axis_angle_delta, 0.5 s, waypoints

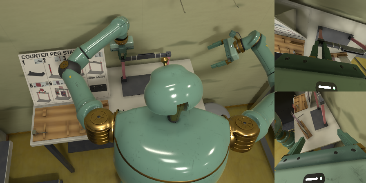R 543 -237 230, -4 82 -57, 100 5 0, 110. L 518 216 230, 0 0 -100, 21 -98 0, 14. Base. Camera -277 90 1232, 51 3 -86, 6 -100 0

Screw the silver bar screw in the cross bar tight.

left position: 0.0 0.0 0.0; rotation: 0.00 0.00 1.00 35.0
base: 0.0 0.0 0.0
